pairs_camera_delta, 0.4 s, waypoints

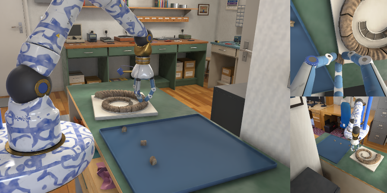R -13 7 1097, -2 95 32, 41 -28 87, 16, tips 0 -14 146, 14 8 146, -15 8 146. Base. Camera 441, 2 -95 -32

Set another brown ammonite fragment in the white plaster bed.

position x=-37 y=-26 z=+79 rotation rx=+1.0 ry=-24.3 rz=-8.5 grip=-15 thumb thumb_x=+0 thumb_y=+1 thumb_z=-1 index index_x=-8 index_y=-2 index_z=-3 middle middle_x=+9 middle_y=-2 middle_z=-4 | base forward=+0 left=+0 turn_left=+0.0
